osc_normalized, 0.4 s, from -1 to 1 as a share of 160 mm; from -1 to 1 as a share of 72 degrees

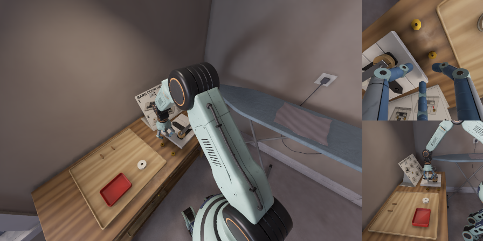R 512 79 114, 0 0 -100, 58 81 0, 46, tips 0 -31 147, 26 16 147, -27 15 146. Base. Camera 43 177 790, 60 -27 -75, -42 -91 0

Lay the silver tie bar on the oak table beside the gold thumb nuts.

[0.047, -0.306, 0.000, 0.004, -0.003, -0.126, 0.35, 0.000, 0.000, 0.000, 0.000, 0.000, 0.000, 0.000, 0.000, 0.000, 0.000, 0.000, 0.000]
